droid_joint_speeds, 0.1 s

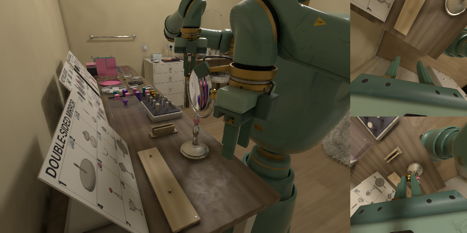R joints 108 43 -75 123 -121 131 149, 384 -162 298, 0 -1 -100, -92 39 0, 12. L joints 96 45 -72 103 142 -134 -145, 492 224 254, 0 -1 -100, -95 -30 0, 45. Torso joints 286. Camera 721 429 459, -39 -80 -45, -90 43 2

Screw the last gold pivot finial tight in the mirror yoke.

[-0.06, 0.06, 0.07, 0.04, -0.02, -0.05, 0.17, 0.75, 0.01, 0.00, 0.00, 0.01, 0.00, 0.00, 0.01, 0.59, 0.000]
